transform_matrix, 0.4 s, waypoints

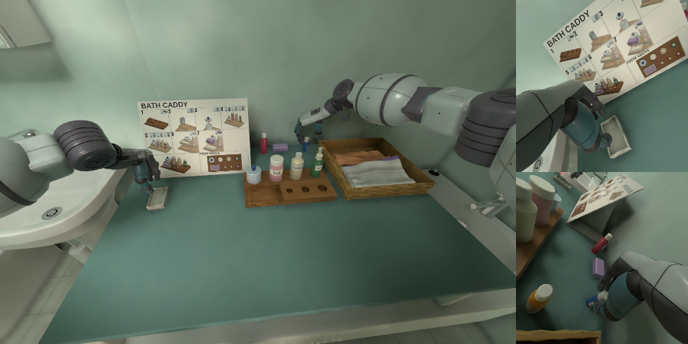R 969 -312 67, 14 -5 -99, 34 94 0, 21, tips 22 36 153, 30 79 154, 6 75 155. L 721 309 87, -1 0 -100, -100 -7 1, 41, tips 22 -27 153, 30 -88 155, 5 -89 154. Base. Head -6 41. Camera 239 -8 528, 75 -7 -66, -10 -100 0
right matrix: -0.928 0.344 0.143 0.969 0.341 0.939 -0.049 -0.312 -0.151 0.003 -0.989 0.067; gripper: 0.021; thumb: 0.022 0.036 0.153; index: 0.030 0.079 0.154; middle: 0.006 0.075 0.155
left matrix: 0.068 -0.998 -0.008 0.721 -0.998 -0.068 -0.001 0.309 0.000 0.008 -1.000 0.087; gripper: 0.041; thumb: 0.022 -0.027 0.153; index: 0.030 -0.088 0.155; middle: 0.005 -0.089 0.154
base: 0.000 0.000 0.000
head: -0.099 0.722

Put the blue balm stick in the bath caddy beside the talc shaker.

right gripper: 0.009; thumb: 0.021 0.041 0.153; index: 0.030 0.073 0.154; middle: 0.006 0.067 0.155
left index: 0.030 -0.088 0.154; middle: 0.005 -0.088 0.154
